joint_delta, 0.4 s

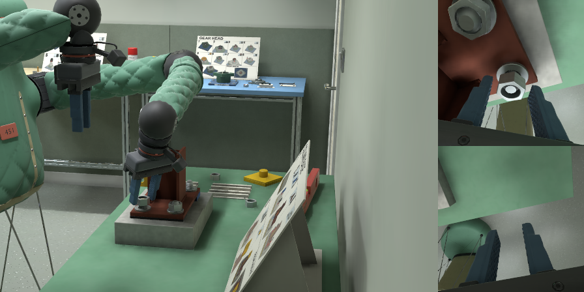R joints 125 71 -99 103 -73 111 26, 658 -520 335, 0 0 -100, 14 -99 0, 28. L joints 103 -1 -98 82 -63 95 51, 671 -260 105, -26 15 -95, -50 -87 0, 44. Torso joints 552. Camera 1267 -1611 602, -28 93 -24, 96 29 2

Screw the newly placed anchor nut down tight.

L500501499499503497514497
